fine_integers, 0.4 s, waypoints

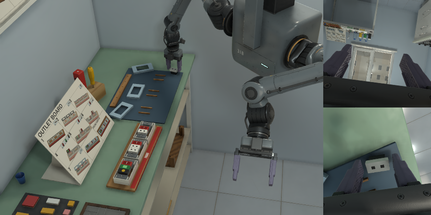R 5 -678 43, 0 0 -100, -45 89 0, 57. L 512 431 420, 66 56 -50, -64 77 0, 94. Base. Camera 1185 1031 1403, -42 -66 -62, -82 57 -7
539,-67811,4301,7267,-30526,11,5679,51154,43093,42019,-7261,19924,4173,9400,0,0,0

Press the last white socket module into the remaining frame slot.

544,-67918,4116,7291,-30587,101,1679,51145,43095,42014,-7262,19925,4172,9400,-6,1,-1
